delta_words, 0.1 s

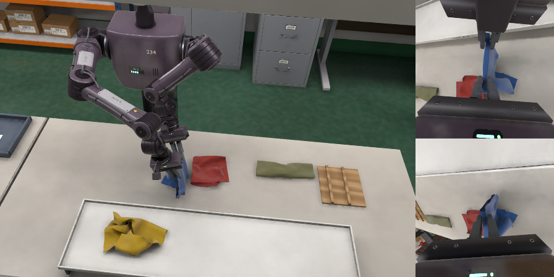R -81 1173 930, 36 93 11, -93 35 7, 12. L -74 1172 1022, 28 83 -49, -93 36 8, 10. Base. Camera 2130, 2 72 69, 100 -3 0

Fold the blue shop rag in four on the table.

R right 0 tipaway 0 close 5 L right 0 tipaway 0 close 5
